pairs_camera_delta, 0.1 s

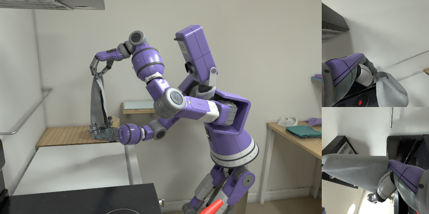R -252 76 1160, 47 -36 -81, -83 15 -55, 51, tips 15 13 125, 21 79 125, 4 79 125, -12 78 122. L -262 -136 1118, -39 84 38, 90 26 36, 0, tips 15 -46 122, 21 -57 125, 5 -56 124, -12 -52 122. Base. Camera 724, 2 -96 -29

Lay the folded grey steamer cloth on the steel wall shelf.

R: position x=+0 y=+0 z=+0 grip=-8 thumb thumb_x=+0 thumb_y=+4 thumb_z=+0 index index_x=+0 index_y=-4 index_z=+0 middle middle_x=+0 middle_y=-5 middle_z=+0 ring ring_x=+0 ring_y=-4 ring_z=+0 | L: position x=+0 y=+0 z=+0 thumb thumb_x=+3 thumb_y=-14 thumb_z=-6 index index_x=-1 index_y=+13 index_z=-5 middle middle_x=+0 middle_y=+4 middle_z=-2 ring ring_x=+0 ring_y=-1 ring_z=+0
